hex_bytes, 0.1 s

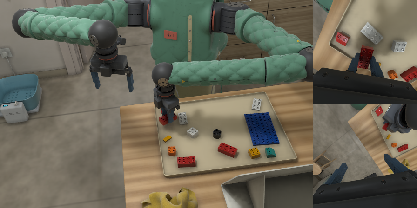R -208 804 958, 0 100 0, 97 0 -25, 110. L -36 1017 1008, 0 100 0, 51 0 -86, 31. Camera 1067, -5 68 73, 100 8 0

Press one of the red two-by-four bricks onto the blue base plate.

8007FE8008008008010008A286B7D17FD80175DBEE
